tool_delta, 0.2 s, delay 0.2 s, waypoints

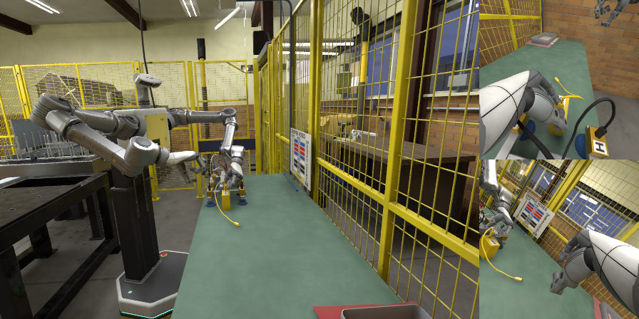R -158 257 859, 43 88 21, 79 -48 39, 12, tips 16 30 123, 18 71 124, 7 47 81, -11 43 72. L -91 414 1184, -56 77 -30, -51 -3 86, 2, tips 18 -38 122, 19 -63 124, 7 -48 67, -11 -47 60. Base. Camera 1369, -1 22 98, 100 4 0

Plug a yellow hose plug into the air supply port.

R500501500500500500501t500500500i500500500m500500500r500500500 L497502501500500499498t501492498i501508497m500500500r500500500 B500501499
